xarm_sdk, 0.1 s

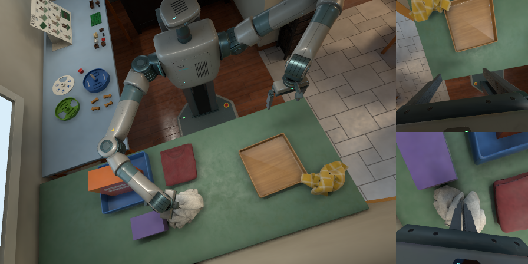R 725 -286 71, 0 1 -100, -93 38 0, 5. L 426 360 297, 0 0 -100, 0 -100 0, 128. Base. Camera 870 -8 1244, -40 -5 -91, 23 96 -16
right.set_servo_cartesian([725.0, -286.4, 70.9, 179.8, 0.3, -112.3])
right.set_gripper_position(35)
left.set_servo_cartesian([426.0, 360.0, 296.8, 179.9, 0.1, 0.0])
left.set_gripper_position(850)
base.move(0.0, 0.0, 0.0)

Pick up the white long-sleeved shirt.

right.set_servo_cartesian([724.8, -286.8, 75.9, 179.8, 0.3, -112.3])
right.set_gripper_position(47)
left.set_servo_cartesian([426.1, 360.1, 296.7, 179.9, 0.1, 0.0])
base.move(0.1, 0.0, 0.0)
